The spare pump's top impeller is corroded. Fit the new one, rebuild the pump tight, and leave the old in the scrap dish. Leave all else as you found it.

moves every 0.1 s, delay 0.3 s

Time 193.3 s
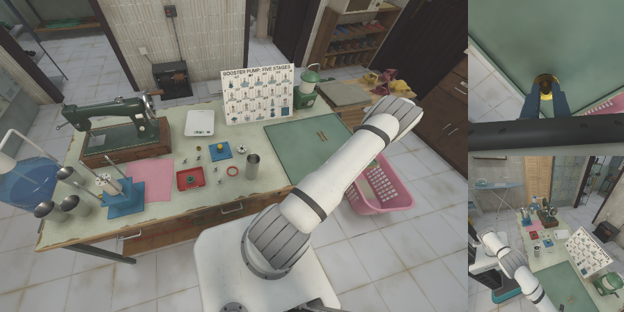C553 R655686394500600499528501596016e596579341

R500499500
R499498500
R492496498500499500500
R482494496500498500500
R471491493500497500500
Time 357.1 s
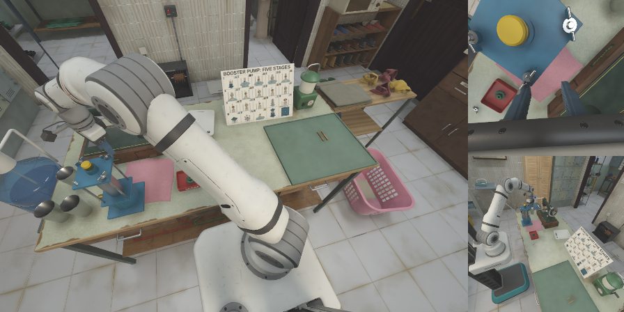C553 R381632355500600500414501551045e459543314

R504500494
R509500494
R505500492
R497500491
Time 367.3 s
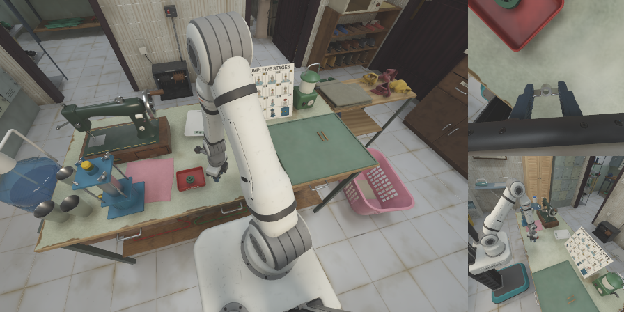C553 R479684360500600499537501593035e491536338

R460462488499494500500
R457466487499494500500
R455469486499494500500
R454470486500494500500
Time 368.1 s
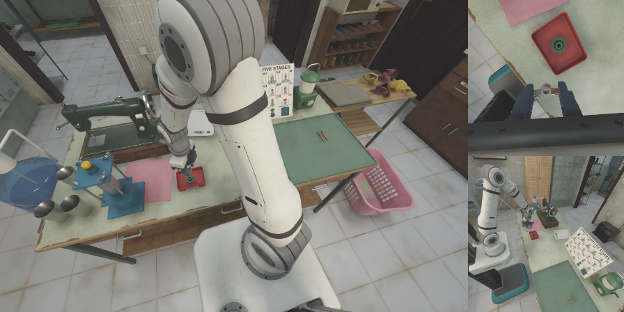C553 R447653349501600499519500598035e491521309

R453473486500494501500
R453473486500494501500
R452474485499494500500
R451475485499494500500
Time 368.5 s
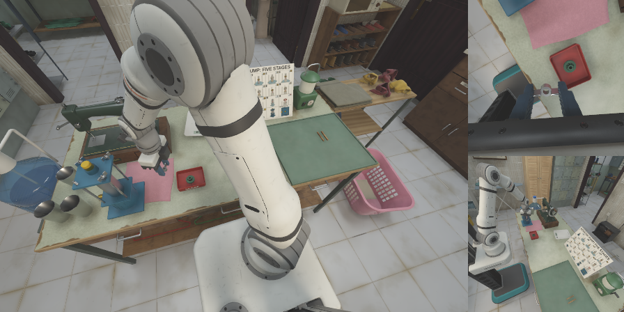C553 R430642344501600499511501599035e488521305

R451476486500494500500
R453477486500494501500
R452477485500494501500
R452478485500494500500
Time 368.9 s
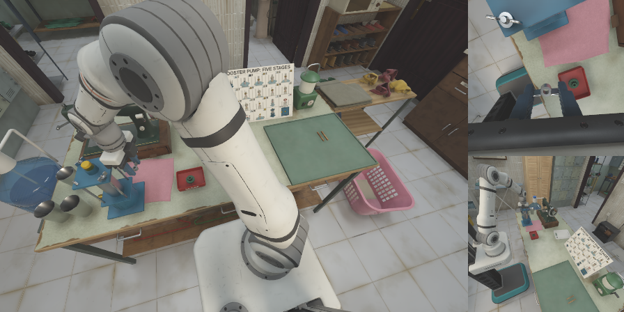C553 R409631337501600499502501600035e482523301

R452481486500494500500
R454486486500494501500
R458493487500494501500
R464499488500494501500
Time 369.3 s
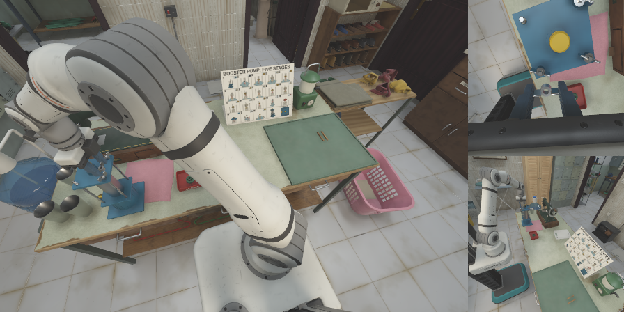C553 R389622331501600499494501600035e472527300

R472504490500494500500
R480506492500494500500
R488508496500494501500
R494510498500494501500
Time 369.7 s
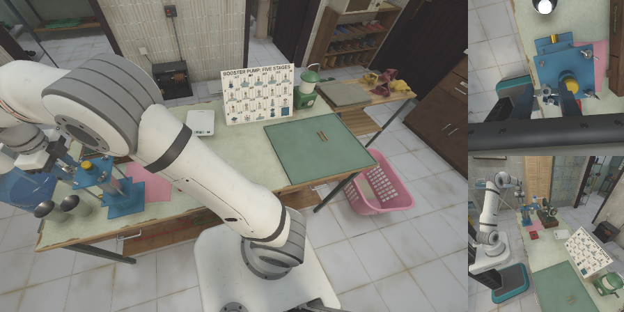C553 R372619325501600499485501599035e461535299

R498510500500495500500
R500509500500497500500
R500507500
R501505500
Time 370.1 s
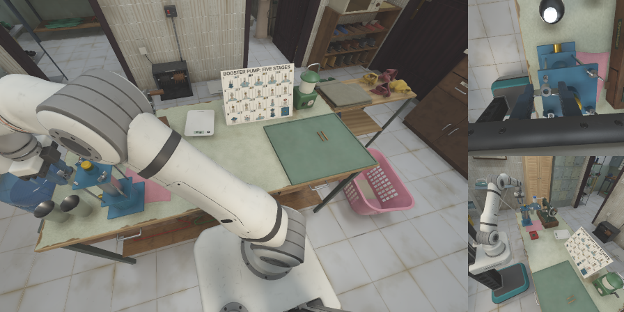C553 R367623323501600499476501597035e456540298

R501504500
R500504500
hold
hold
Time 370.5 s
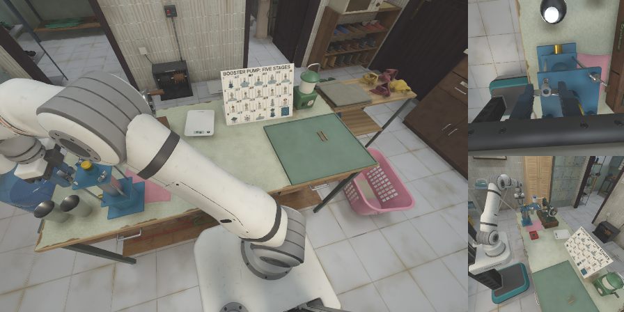C553 R367626323501600499475501597035e455541299

hold
R501501499
R501503499
R500504499
R500505500
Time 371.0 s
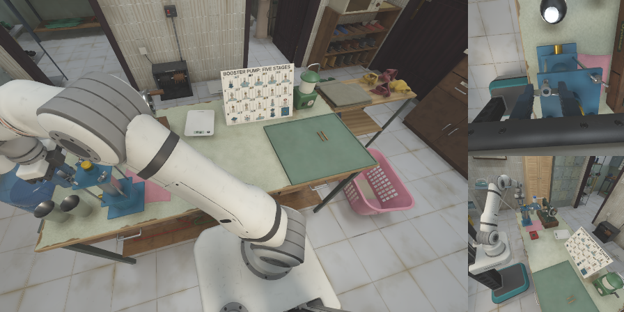C553 R367627323501600499475501597035e455541299

R500505500
R500504500
hold
R500501499
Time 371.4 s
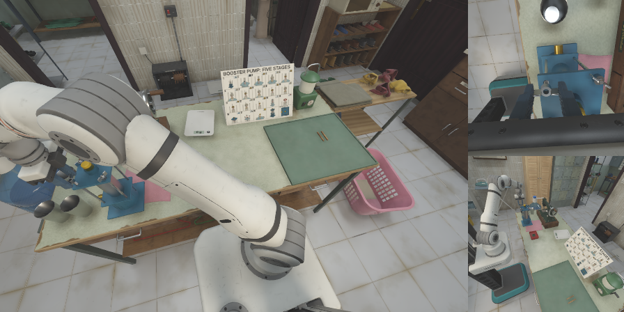C553 R367628323501600499475501597035e454541299

hold
hold
R501503500
R501506500
R500507499
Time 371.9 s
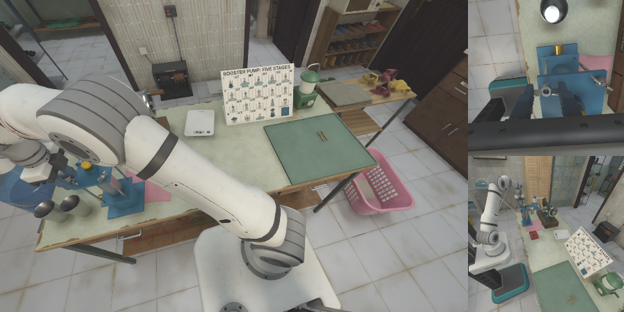C553 R367630323501600500475501597035e454542299

R500506499500503500500
R500503500500521500500
R501501499499542500500
R501501499499552500500
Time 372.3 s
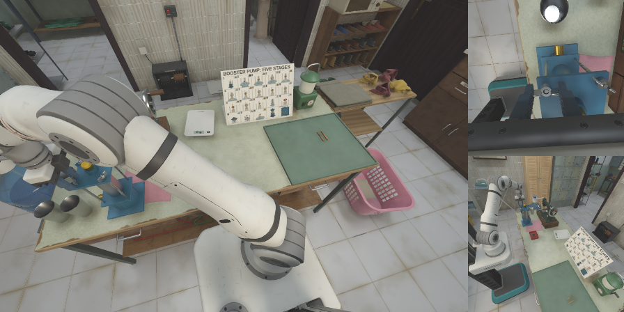C553 R367632323501600500475501597035e454542299

R501501499499550500500
R501501498499533500500
R501501498499513500514
R501501498499503500510
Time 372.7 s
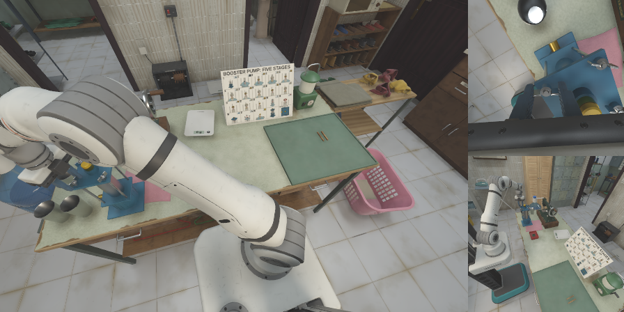C553 R368632324500600499532501595035e453542299

hold
hold
R499499501
R493499505
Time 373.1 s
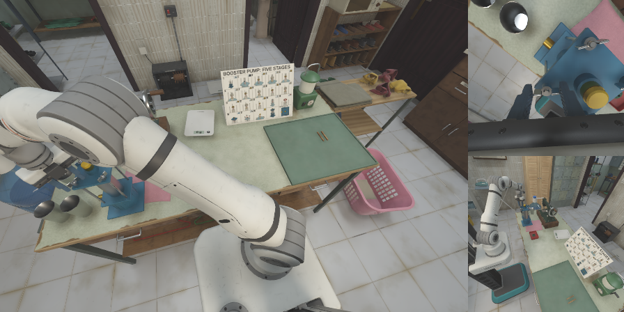C553 R369633324500600499550501586044e453542299

R488499507
R488500502
R494500494500499500500
R510499486500496500500
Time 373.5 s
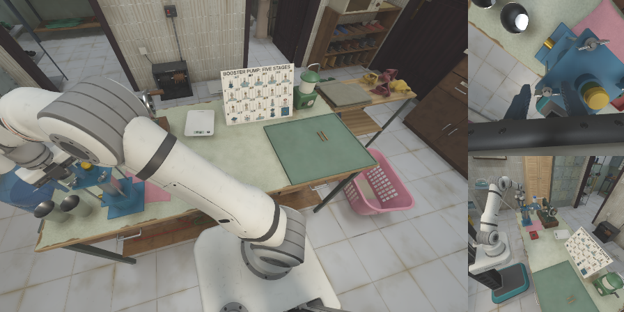C553 R367632325500600499550501586045e452543300

R524499482501493500500
R523499484500491500500
R513498487500490500500
R501500486500491500500
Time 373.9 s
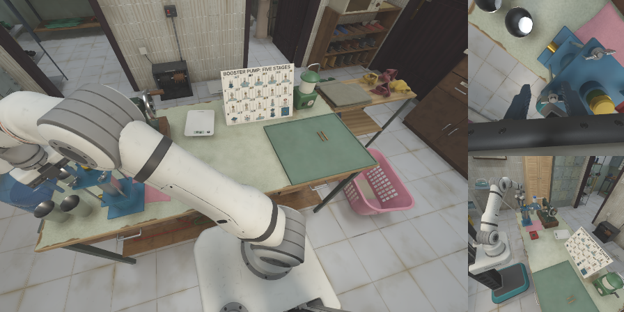C553 R366633323500600499548501588045e452544299

R496501483500491500500
R494500485500491500500
R492500491500491500500
R483500500500490500500
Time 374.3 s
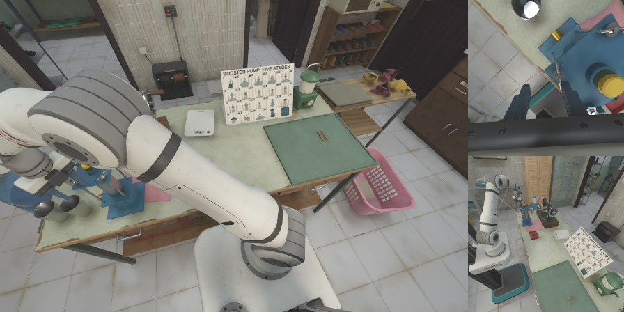C553 R372632317500600499536501593045e456539295

R476500505500490500500
R479500507500491500500
R489501508500491500500
R499500513500491500500
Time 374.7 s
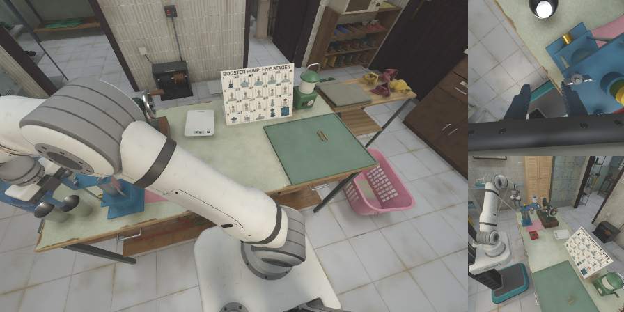C553 R367632313500600499523501597045e453541294

R503500517500490500500
R506500516500490500500
R510500512500491501500
R520500506500491500500
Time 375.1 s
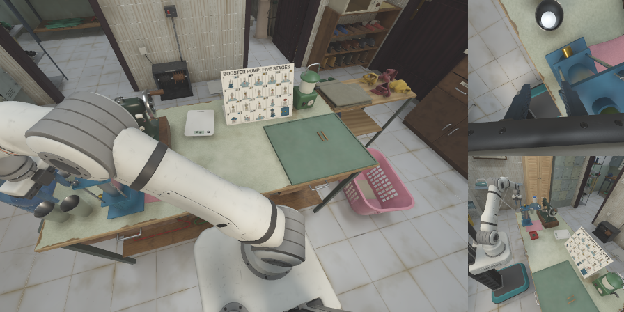C553 R362632316501600499510501600045e449546296

R529499502500491500500
R526499499500491500500
R517499496500491500500
R509500489500491500500
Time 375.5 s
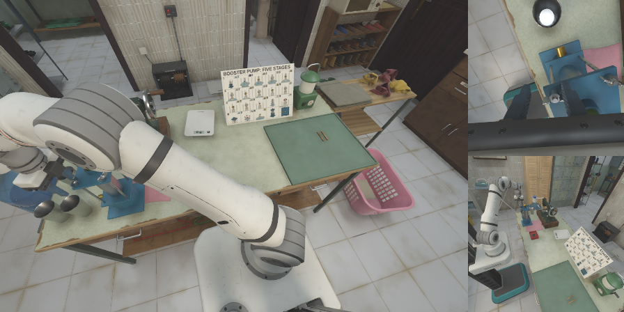C553 R366633321500600499496501600045e453543298

R507501483500491500500
R504500483500491499500
R498499487500491499500
R485499490500491500500
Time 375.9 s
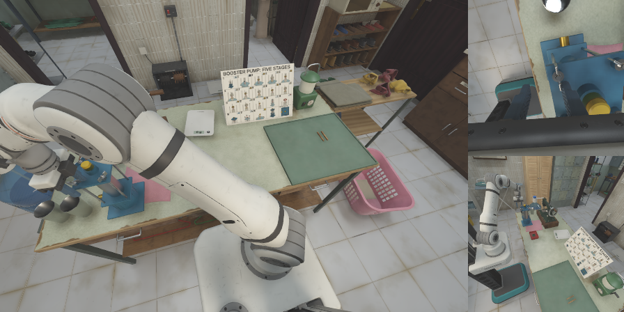C553 R374633319500600499482501598045e459537296

R477499490500490500500
R479500494500490500500
R487500501500491500500
R493500511500491500500
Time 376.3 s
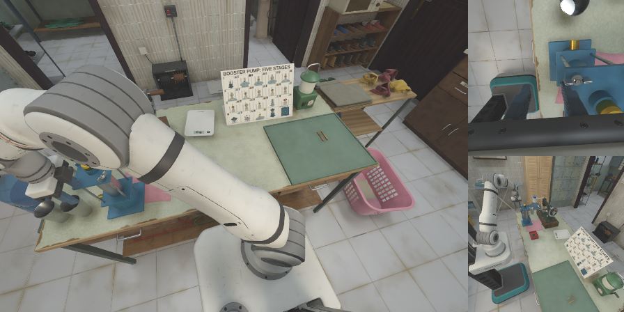C553 R372632313501600499470501595045e457537294

R494500518500491501500
R498500518500491500500
R504500515500491500500
R515500515500490500500
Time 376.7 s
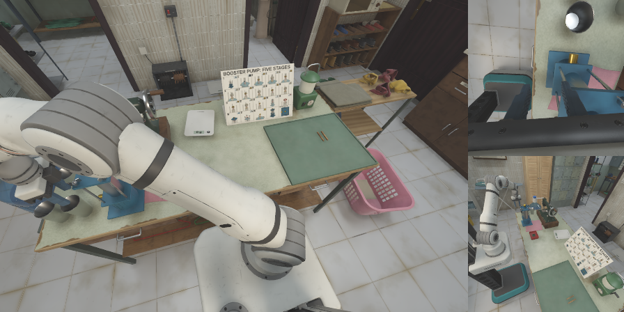C553 R366632313501600500456501590045e453542295

R524500517500491500500
R523499513500491500500
R517499505500491500500
R513500495500491500500
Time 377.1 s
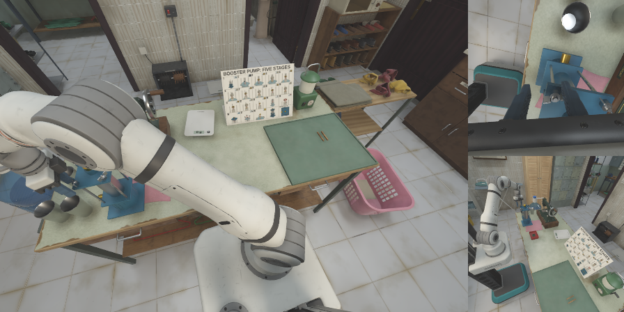C553 R368633319501600499444501583045e454541298

R514500490500491500500
R511500489500491500500
R504499488500491500500
R493499483500491499500
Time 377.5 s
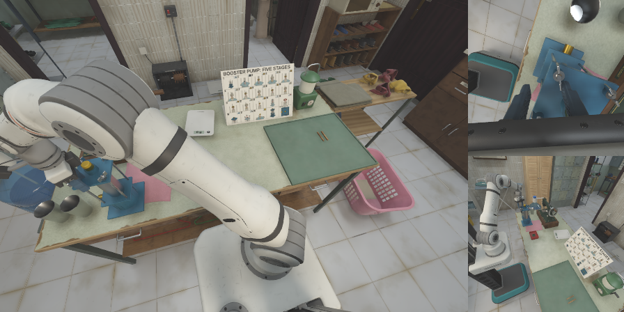C553 R375632322501600499434501575046e459537298

R485499479500490499500
R485499484500490500500
R488500494500491501500
R489501506500491500500
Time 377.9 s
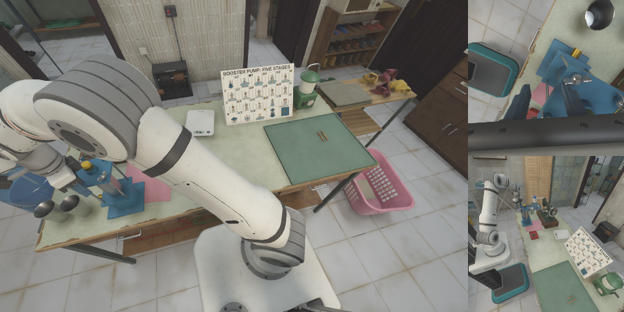C553 R377632316501600500424501565045e460535296

R486501512500491500500
R488501514
R494501513
R499500509
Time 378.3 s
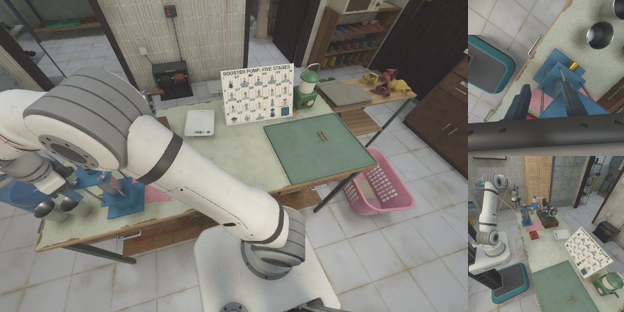C553 R371632313501600500416501554045e456538295

R500499507
R495499506500500500500
R491499506
R496501508
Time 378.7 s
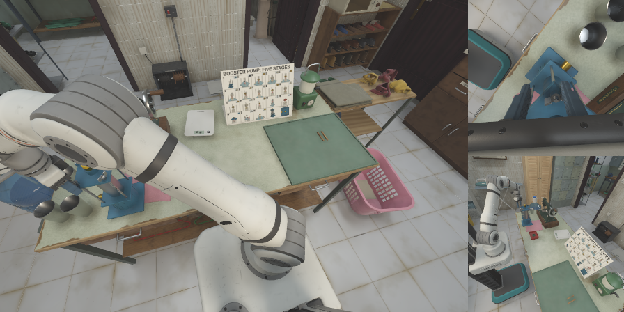C553 R369633317501600500414501550045e454541297

R503500509
R505499507
hold
hold
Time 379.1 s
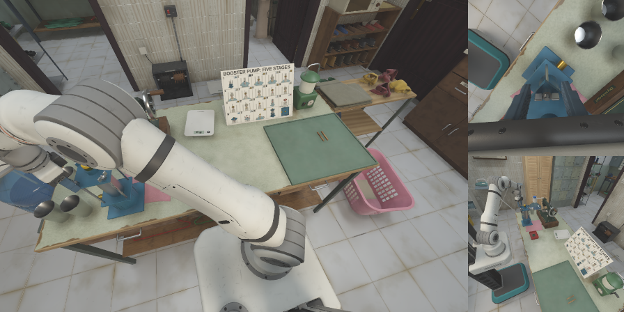C553 R367633320501600500414501550045e453543298

hold
R501500500500500500460
R500500500500500500460
R500500500500500500460
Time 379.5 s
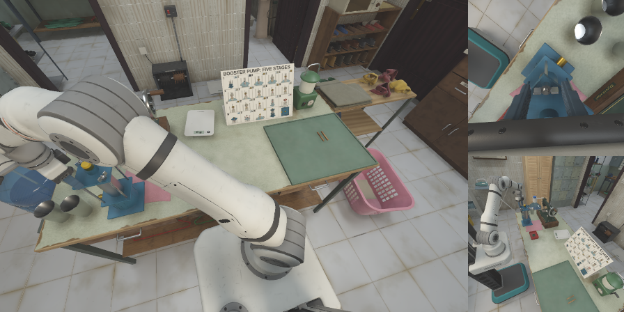C553 R368632322501600500414501550045e454542299

R500500500500500500460
hold
hold
R500500500500503500500
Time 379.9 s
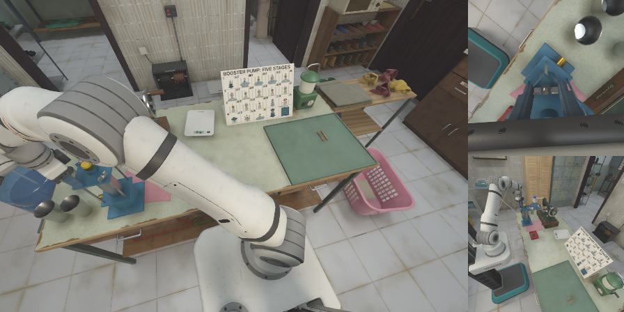C553 R368632322501600500414501550036e453542299

R500500500500521500500
R500500500500540500500
R500499500500550500500
R500499500500551500500
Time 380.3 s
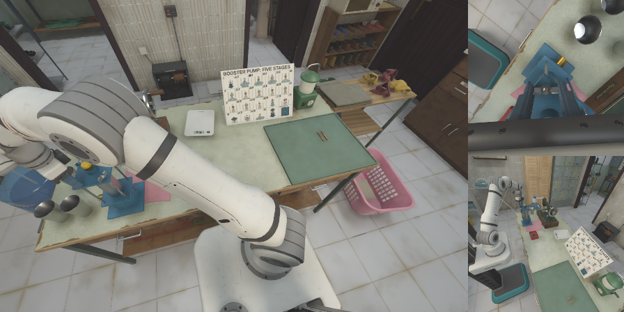C553 R367632322501600500416501554035e453542299

R500499500500551500500
R501499500500550500500
R501499500500542500500
R501499500500532500500
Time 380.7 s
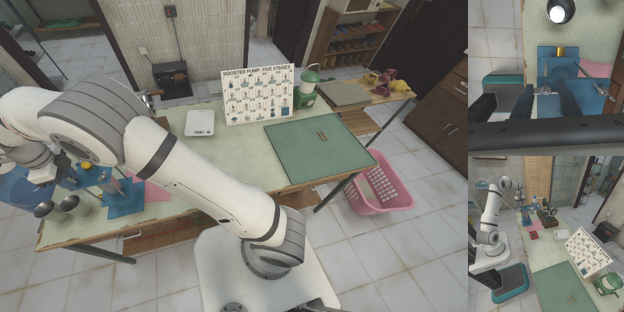C553 R368632323501600499481501598035e453542299

R500499500500524500500
R500499500500519500500
R500499500500515500500
R501499500500512500500
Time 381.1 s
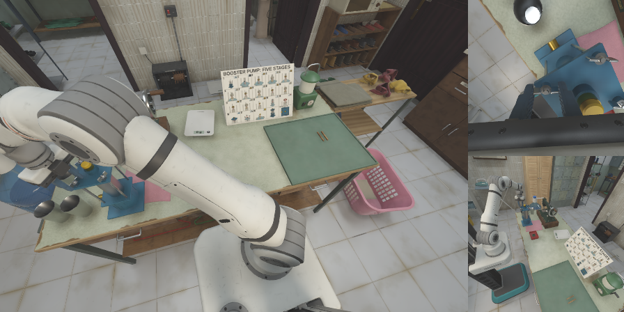C553 R368632324500600499526501596035e454542299

R500499500500510500500
R500499500500507500500
R500499500500504500500
hold
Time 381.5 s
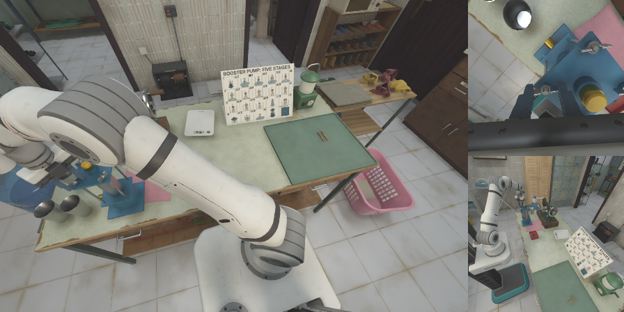C553 R369632324500600499544501590035e454542299

hold
R501499500500501500514
R501499500500501500510
hold
hold
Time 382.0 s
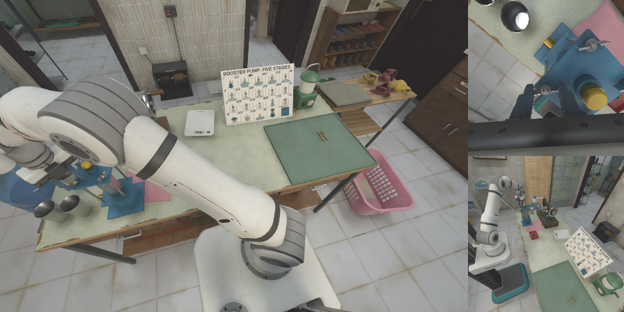C553 R369632324500600499548501588035e454542299

hold
hold
hold
hold
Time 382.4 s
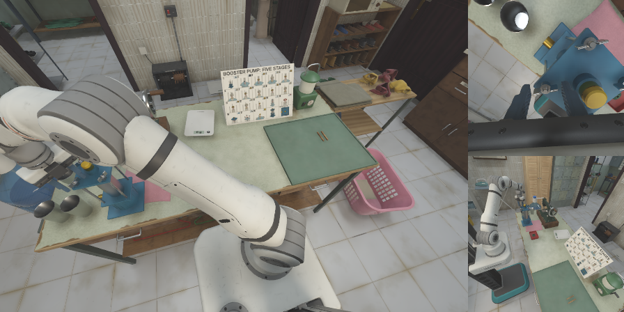C553 R369632324500600499548501588045e454542299

R499493500
R500485500500500500540
R502478500500500500540
R505476500500500500540
R513474501500500500540
R522472501500500500540
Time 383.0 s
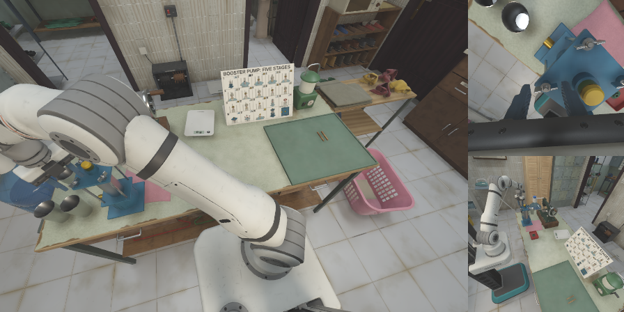C553 R369629324500600499548501588045e454541299

R532469501500500500540
R536466501500500500532
R537465502
R536466503
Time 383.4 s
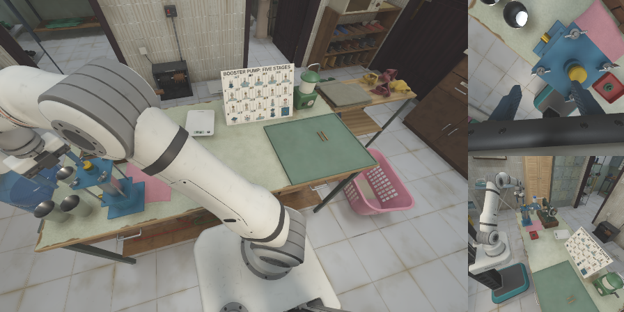C553 R374619325500600499548501588078e461535298

R535469502
R533471500
R528476500
R522481501
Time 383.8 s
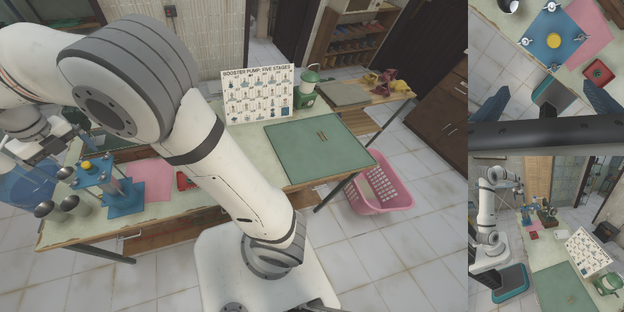C553 R389604326499600499548501588110e476524295

R516486501
R511489501
R506493500
hold
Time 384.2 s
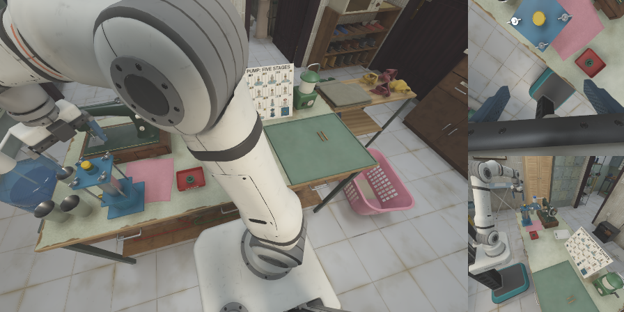C553 R401594326499600499548501588110e488518293

R500500500
hold
hold
hold
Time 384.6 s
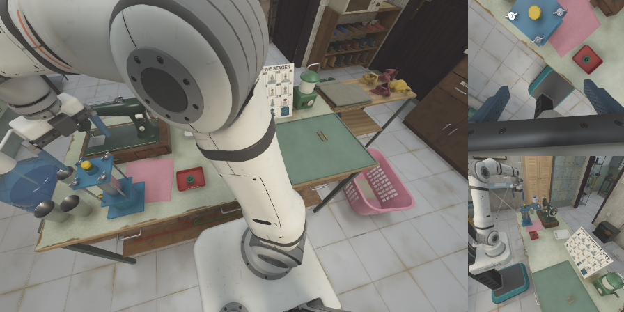C553 R404591326500600499548501588110e491517292

hold
hold
hold
hold
